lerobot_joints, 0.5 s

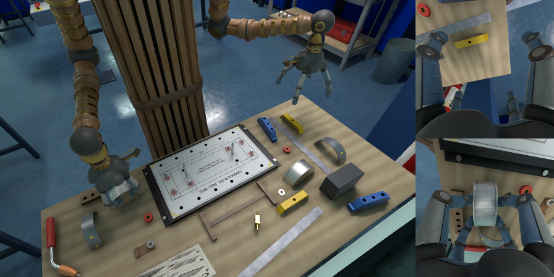R joints -8 -29 20 116 10 -89 28, 304 -358 78, 0 0 -100, 79 -61 0, 62, tips 0 -43 177, 41 5 176, 6 39 177, -39 -5 176. L joints -7 -22 46 120 16 -104 -3, 283 520 175, 0 0 -100, -87 -50 0, 195, tips 0 110 179, 110 0 179, 0 -110 179, -110 0 179. Torso joints 695. Base. Camera 839 -231 813, -60 28 -75, 48 87 -6
{"right_j1.pos": -8.4, "right_j2.pos": -29.2, "right_j3.pos": 20.2, "right_j4.pos": 116.1, "right_j5.pos": 9.9, "right_j6.pos": -88.5, "right_j7.pos": 27.7, "right_grip.pos": 32, "right_thumb_x.pos": 0.0, "right_thumb_y.pos": -43.1, "right_thumb_z.pos": 177.3, "right_index_x.pos": 40.6, "right_index_y.pos": 5.2, "right_index_z.pos": 176.5, "right_middle_x.pos": 5.6, "right_middle_y.pos": 39.0, "right_middle_z.pos": 176.9, "right_ring_x.pos": -39.3, "right_ring_y.pos": -5.3, "right_ring_z.pos": 176.4, "left_j1.pos": -7.4, "left_j2.pos": -22.3, "left_j3.pos": 46.2, "left_j4.pos": 120.1, "left_j5.pos": 16.4, "left_j6.pos": -103.7, "left_j7.pos": -2.7, "left_grip.pos": 100, "left_thumb_x.pos": 0.0, "left_thumb_y.pos": 109.8, "left_thumb_z.pos": 178.8, "left_index_x.pos": 109.8, "left_index_y.pos": 0.0, "left_index_z.pos": 178.8, "left_middle_x.pos": 0.0, "left_middle_y.pos": -109.8, "left_middle_z.pos": 178.8, "left_ring_x.pos": -109.8, "left_ring_y.pos": 0.0, "left_ring_z.pos": 178.8, "t1.pos": 694.8, "forward.pos": 0.0, "left.pos": 0.0, "turn_left.pos": 0.0}

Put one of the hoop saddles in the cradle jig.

{"right_j1.pos": -18.8, "right_j2.pos": -30.4, "right_j3.pos": 17.9, "right_j4.pos": 120.1, "right_j5.pos": 9.3, "right_j6.pos": -91.1, "right_j7.pos": 10.3, "right_grip.pos": 24, "right_thumb_x.pos": 0.0, "right_thumb_y.pos": -22.7, "right_thumb_z.pos": 168.6, "right_index_x.pos": 14.7, "right_index_y.pos": -17.2, "right_index_z.pos": 163.5, "right_middle_x.pos": -11.4, "right_middle_y.pos": 12.9, "right_middle_z.pos": 163.8, "right_ring_x.pos": -13.3, "right_ring_y.pos": 13.8, "right_ring_z.pos": 163.4, "left_j1.pos": -7.4, "left_j2.pos": -22.3, "left_j3.pos": 46.2, "left_j4.pos": 120.1, "left_j5.pos": 16.5, "left_j6.pos": -103.6, "left_j7.pos": -2.7, "left_grip.pos": 100, "left_thumb_x.pos": 0.0, "left_thumb_y.pos": 109.8, "left_thumb_z.pos": 178.8, "left_index_x.pos": 109.9, "left_index_y.pos": 0.0, "left_index_z.pos": 178.8, "left_middle_x.pos": 0.0, "left_middle_y.pos": -109.9, "left_middle_z.pos": 178.8, "left_ring_x.pos": -109.9, "left_ring_y.pos": 0.0, "left_ring_z.pos": 178.8, "t1.pos": 695.0, "forward.pos": 0.0, "left.pos": 0.0, "turn_left.pos": 0.0}
